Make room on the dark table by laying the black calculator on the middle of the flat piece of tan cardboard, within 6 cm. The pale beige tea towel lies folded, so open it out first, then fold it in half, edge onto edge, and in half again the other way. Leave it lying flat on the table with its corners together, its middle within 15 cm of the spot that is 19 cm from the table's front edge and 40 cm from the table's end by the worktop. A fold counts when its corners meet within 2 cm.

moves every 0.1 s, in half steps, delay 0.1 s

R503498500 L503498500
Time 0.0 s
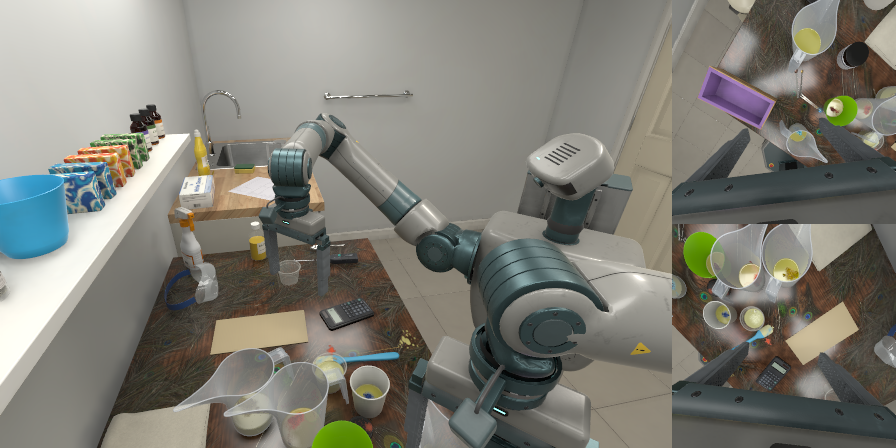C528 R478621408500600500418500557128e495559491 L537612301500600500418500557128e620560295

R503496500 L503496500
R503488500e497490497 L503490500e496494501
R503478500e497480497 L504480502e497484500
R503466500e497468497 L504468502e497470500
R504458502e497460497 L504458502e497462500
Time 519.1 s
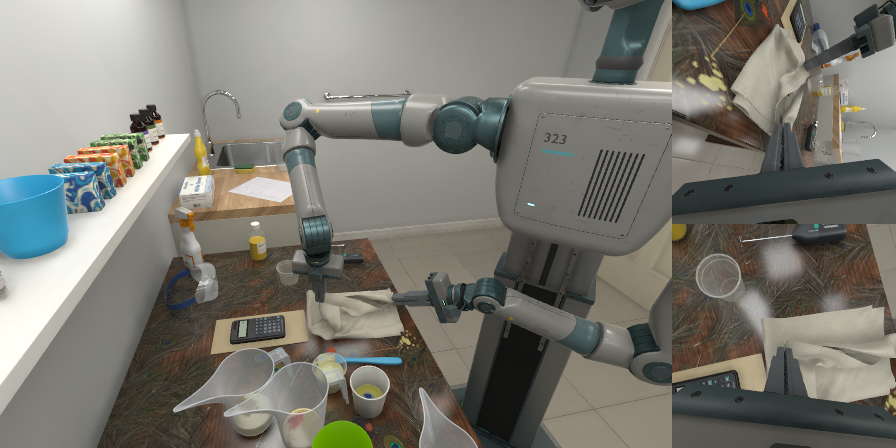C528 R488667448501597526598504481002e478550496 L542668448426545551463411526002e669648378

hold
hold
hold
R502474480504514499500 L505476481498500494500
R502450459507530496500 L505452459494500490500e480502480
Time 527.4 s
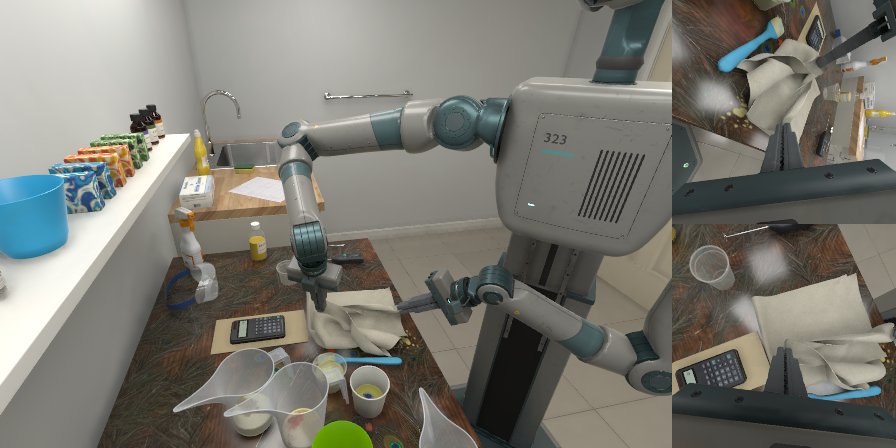C528 R490662434506596529595503468002e477562491 L544664433436562545449422535002e662648374

R499526530495480504500 L502526530
hold
L503502503
hold
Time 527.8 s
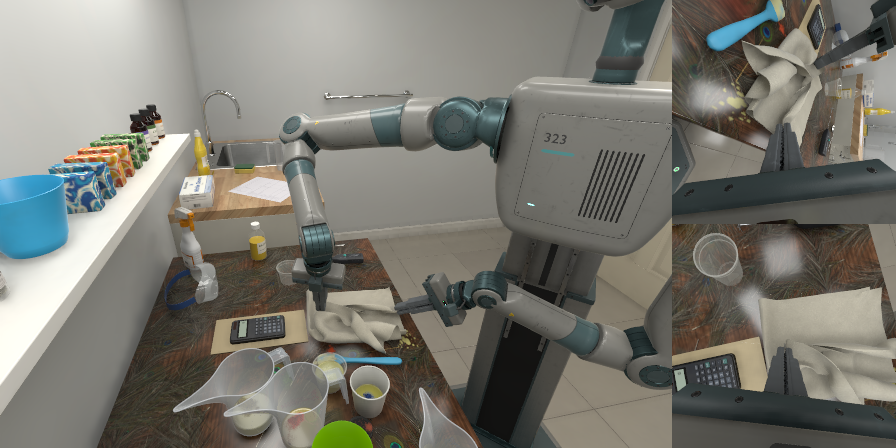C528 R489668439501597526598504481002e477559493 L543669439434560545451420534002e664648376

hold
hold
hold
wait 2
L503498500502500499510
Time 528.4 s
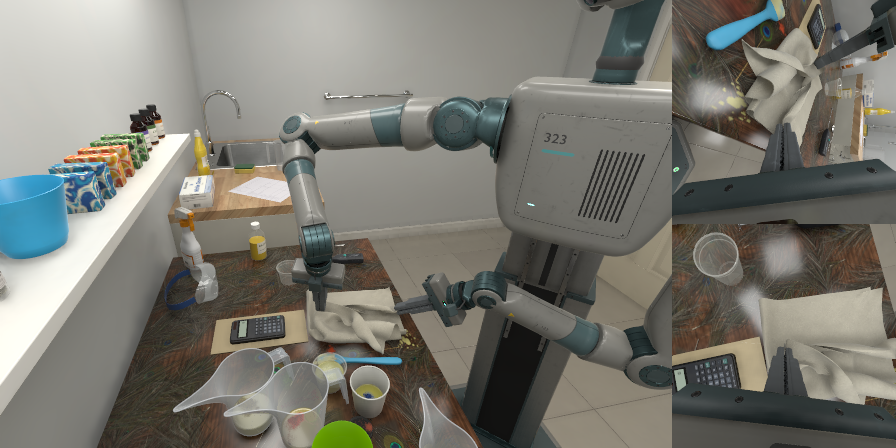C528 R489668439501597526598504481002e477559493 L543669439434560545451420534002e664648376

L504498502502500499522
hold
L503496503
L501500510500500503500
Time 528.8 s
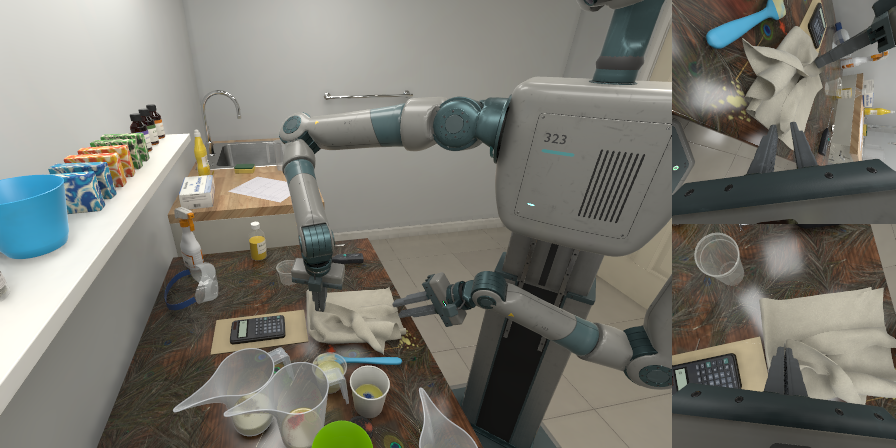C528 R489668439500597526598505481002e477559493 L544669439434560546450420534024e664648377

L500502518501500504500
L501506526502500506500
L499504527504500505500
L501502520
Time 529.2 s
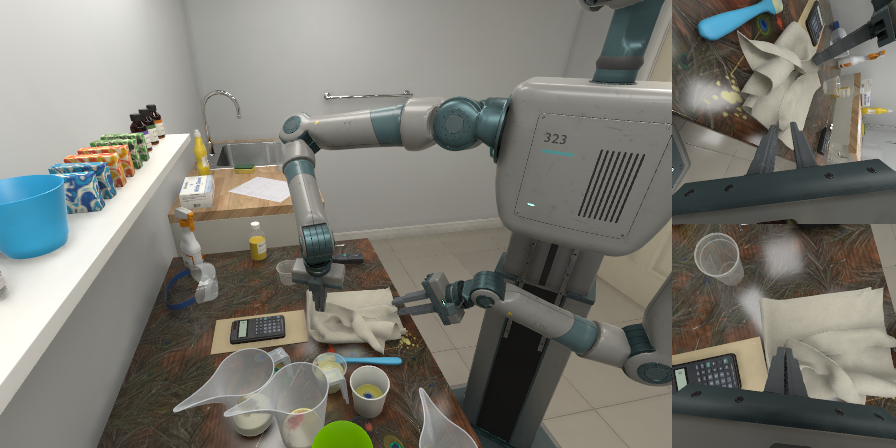C528 R489668439500597526598505481002e477559493 L543670442433558546452419533024e665648378

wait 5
L502500499
hold
hold
L490498503503500503500
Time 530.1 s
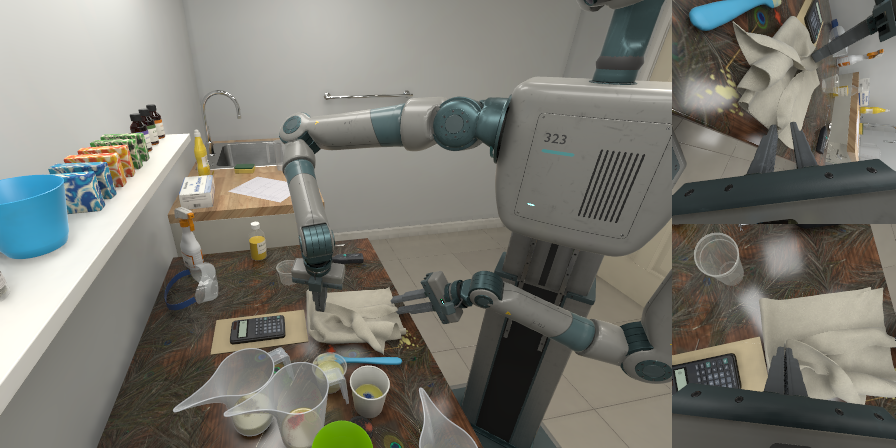C528 R489668439500597526598505481002e477559493 L543670444433557547453418532024e665648380

L478498508
L470496515502500506500
L471496519502500506500
L479496528505500509500
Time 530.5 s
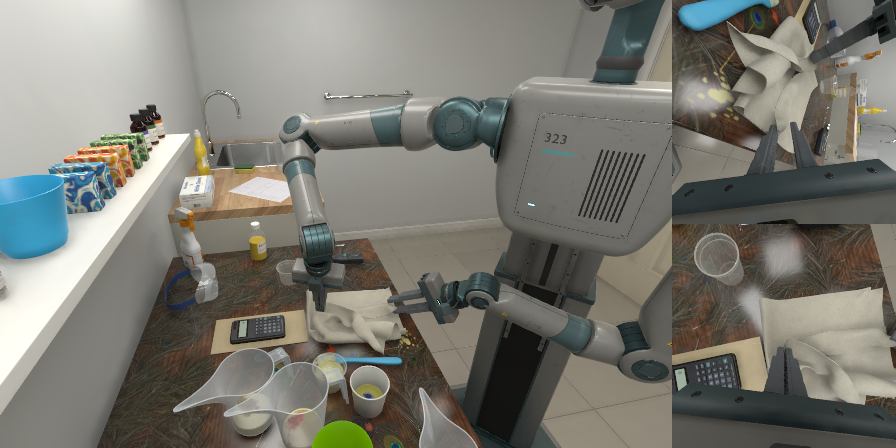C528 R489668439500597526598505481002e477559493 L541670445432556547454417531024e663648380

L486498536506500508500
L492496543508500509500
L493496548506500510500
L496496548506500510500e498498525
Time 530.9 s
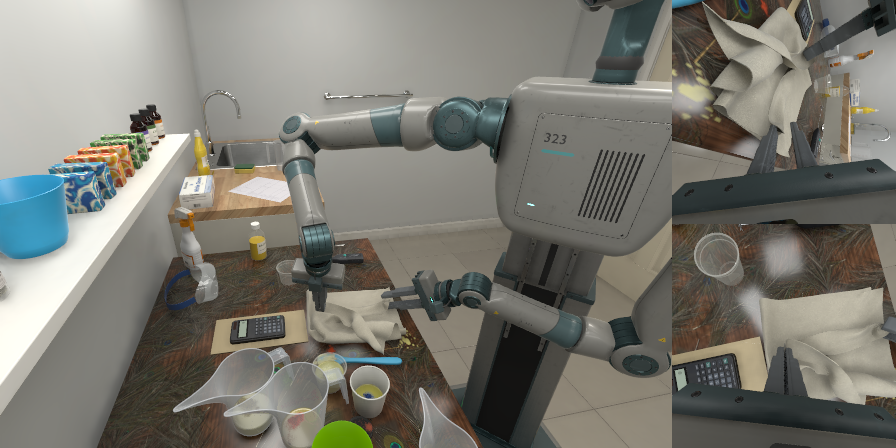C528 R489668439500597526598505481002e477559493 L536670451429551549458414528024e661647384

R503498500 L496496548505500509500e498498525
L497496547505500506500
L499494548504500505500
L500494547504500505500
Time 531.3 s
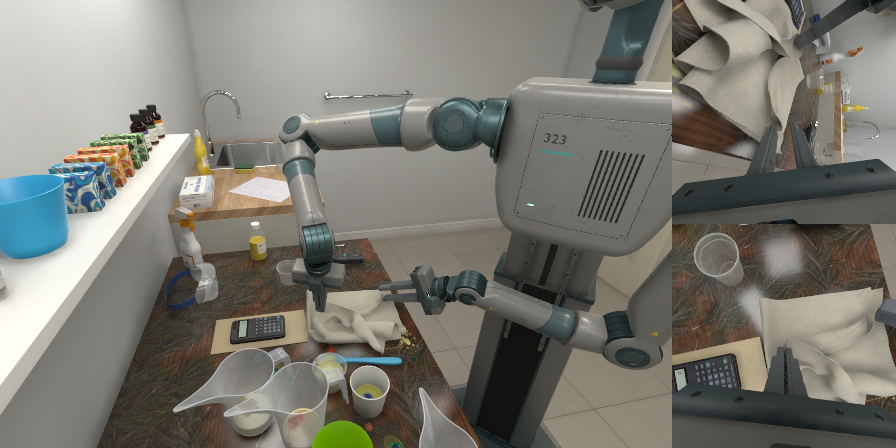C528 R489668439500597526598505481002e477559493 L535670459427545551462411526024e661647388

L503492547502500506500
L508484538
L513474528
L522460510501500502500
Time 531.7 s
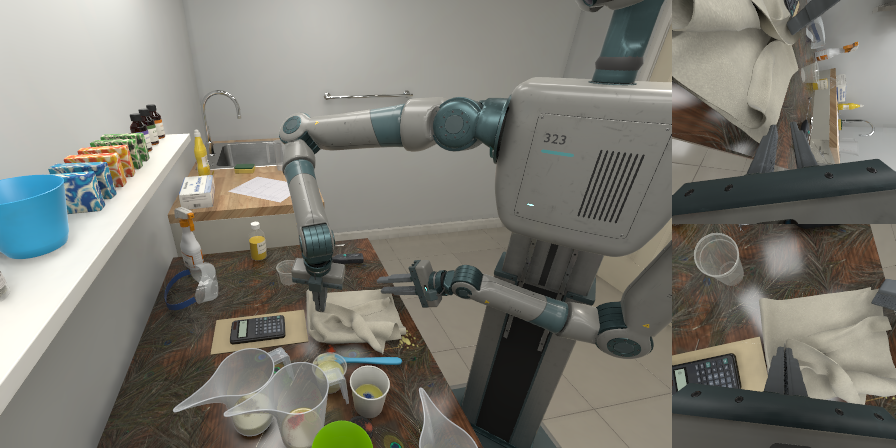C528 R489668439500597526598505481002e477559493 L535669466426543552465410524024e662646395

L530454493500500500500
L541458471498500494500
L547464453493500488500e526504484
L553474439489500483500e522504479
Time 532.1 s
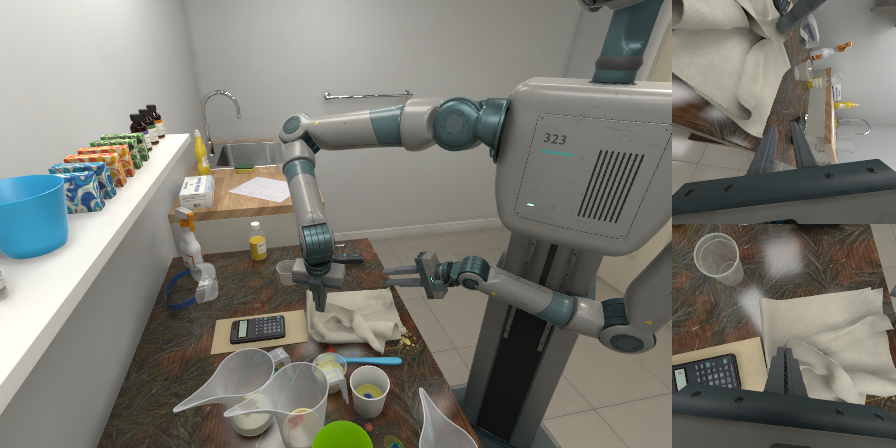C528 R489668439501597526598505481002e477559493 L539661467426543551465410524024e666646397

L551478436486500483500e518504477
L538488452490500488500
L519492476
hold
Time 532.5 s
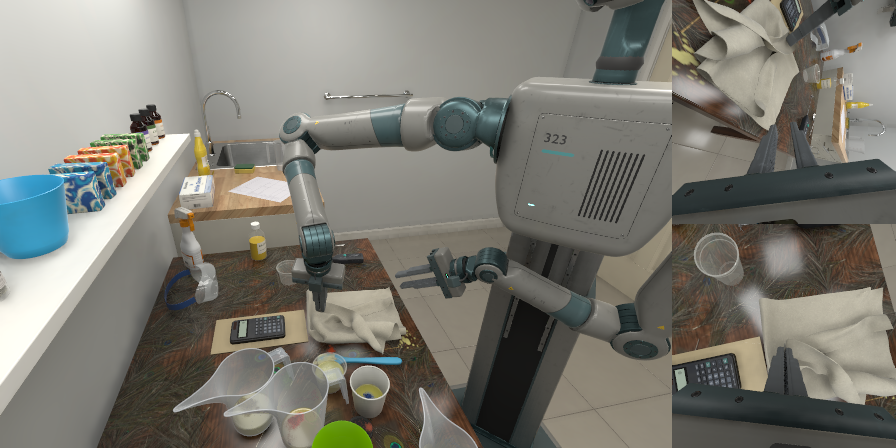C528 R489668439500597526598505481002e477559493 L547658458430552549457415530024e670646393

hold
hold
R503498500500500500513
hold
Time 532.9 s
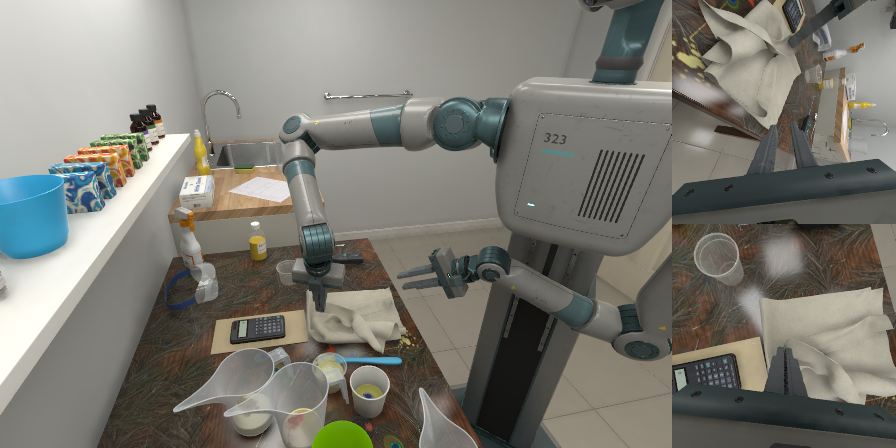C528 R489668439500597526598505481002e477559493 L548657456431554548456416531024e670646392

hold
hold
R503498500500500500515
hold
